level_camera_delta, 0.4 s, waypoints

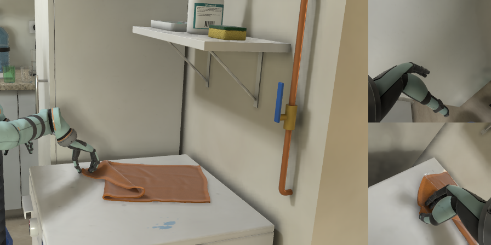R -292 527 1362, 4 100 2, 93 -4 37, 21, tips 13 22 104, 17 55 105, 3 56 104. L -663 628 1780, 0 100 0, -92 0 -39, 81, tips 13 10 103, 18 -89 104, 3 -89 105. Camera 1390, 1 25 97, 100 -6 0

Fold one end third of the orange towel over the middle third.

R506502502500500500489t499505500i500492500m500494501 L500500500
